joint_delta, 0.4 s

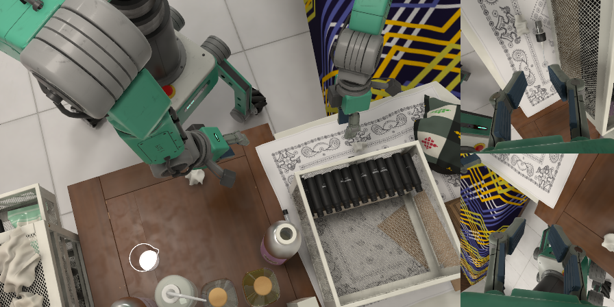R joints 126 1 4 127 -60 35 84, 414 -145 687, 25 57 -79, -31 -72 -62, 33. L joints 94 15 58 87 83 43 -53, 572 51 641, 25 -21 -95, 72 -61 33, 31. Torso joints 155. Base. Camera 609 -393 1630, -20 23 -95, 80 60 -2

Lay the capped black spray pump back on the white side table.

done
